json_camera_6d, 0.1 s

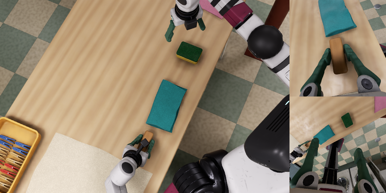R 130 -210 1129, 7 33 94, 94 -33 4, 100. L 3 173 1352, 36 -39 85, 90 39 -21, 33. Camera 2216, -7 -33 -94
{"right": {"position": [0.130, -0.210, 1.129], "rotation": [-0.324, -0.887, 0.329, 0.944, -0.328, 0.044], "gripper": 0.100}, "left": {"position": [0.003, 0.173, 1.352], "rotation": [0.250, -0.836, -0.489, 0.898, 0.389, -0.205], "gripper": 0.033}}

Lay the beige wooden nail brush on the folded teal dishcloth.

{"right": {"position": [0.130, -0.210, 1.129], "rotation": [-0.324, -0.887, 0.329, 0.944, -0.328, 0.045], "gripper": 0.100}, "left": {"position": [0.003, 0.173, 1.352], "rotation": [0.250, -0.835, -0.489, 0.898, 0.389, -0.205], "gripper": 0.025}}
